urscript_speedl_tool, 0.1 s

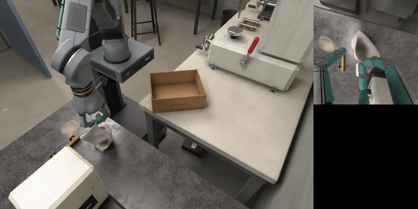R -223 540 423, 0 100 0, 60 0 -80, 34, tips 0 -60 146, 5 -1 137, -7 -6 137. Camera 771, -2 73 68, 100 3 0

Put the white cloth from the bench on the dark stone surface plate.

speedl(in_tool([0.001, 0.003, -0.001, 0.00, 0.00, 0.00]), a=5)
rq_move(188)
set_thumb([0.000, 0.000, 0.000])
set_index([0.000, 0.000, 0.000])
set_middle([0.000, 0.000, 0.000])
